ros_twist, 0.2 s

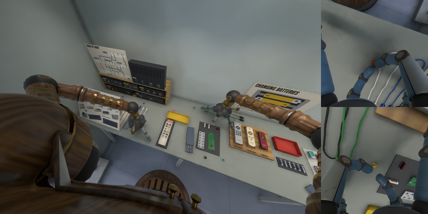R 740 -256 40, 0 1 -100, -90 44 0, 17, tips 0 -19 163, 144 0 159, 0 18 163, -146 0 158. L 442 342 12, 0 0 -100, -88 47 0, 8, tips 0 14 163, 146 0 157, 0 -14 164, -145 0 158. Base. Head 20 52. Camera 108 27 839, 58 21 -79, 34 -94 0

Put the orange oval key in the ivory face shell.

right_twist: {linear: {x: 0.000, y: 0.000, z: 0.000}, angular: {x: 0.00, y: 0.00, z: 0.00}}
right_gripper: {position: 0.017}
right_thumb: {thumb_x: 0.000, thumb_y: 0.000, thumb_z: 0.000}
right_index: {index_x: 0.000, index_y: 0.000, index_z: 0.000}
right_middle: {middle_x: 0.000, middle_y: 0.000, middle_z: 0.000}
right_ring: {ring_x: 0.000, ring_y: 0.000, ring_z: 0.000}
left_twist: {linear: {x: 0.000, y: 0.000, z: 0.000}, angular: {x: 0.00, y: 0.00, z: 0.00}}
left_gripper: {position: 0.000}
left_thumb: {thumb_x: 0.000, thumb_y: -0.024, thumb_z: -0.005}
left_index: {index_x: 0.000, index_y: 0.000, index_z: 0.000}
left_middle: {middle_x: 0.000, middle_y: 0.021, middle_z: -0.004}
left_ring: {ring_x: 0.000, ring_y: 0.000, ring_z: 0.000}
cmd_vel: {linear: {x: 0.000, y: 0.000}, angular: {z: 0.00}}
head: {pan: 0.00, tilt: 0.00}
